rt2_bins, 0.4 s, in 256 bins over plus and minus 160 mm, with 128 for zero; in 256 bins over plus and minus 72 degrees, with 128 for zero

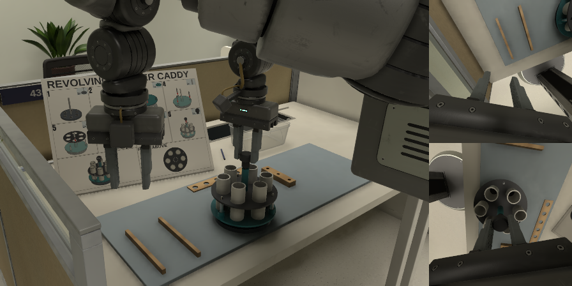R 443 -16 915, -1 0 -100, 97 24 0, 28. L 451 270 956, 0 0 -100, -71 -71 0, 40. Base. Camera -41 581 1268, 64 -66 -39, -71 -70 3

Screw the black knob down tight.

0 128 128 128 128 128 45 203 128 128 128 128 128 128 163 128 128 128
